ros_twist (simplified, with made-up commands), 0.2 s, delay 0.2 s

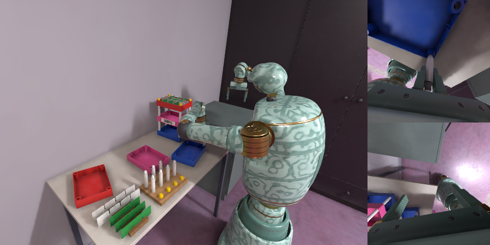R 398 -384 302, 0 0 -100, -94 -34 0, 110. L 449 -62 103, -28 -9 -96, 33 -94 -1, 17. Base. Camera -13 863 679, 52 -75 -42, -81 -58 4

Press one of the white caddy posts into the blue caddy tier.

right_twist: {linear: {x: 0.000, y: 0.000, z: 0.000}, angular: {x: 0.00, y: 0.00, z: 0.00}}
right_gripper: {position: 0.110}
left_twist: {linear: {x: 0.002, y: 0.000, z: -0.024}, angular: {x: 0.00, y: 0.00, z: 0.00}}
left_gripper: {position: 0.000}
cmd_vel: {linear: {x: 0.000, y: 0.000}, angular: {z: 0.00}}
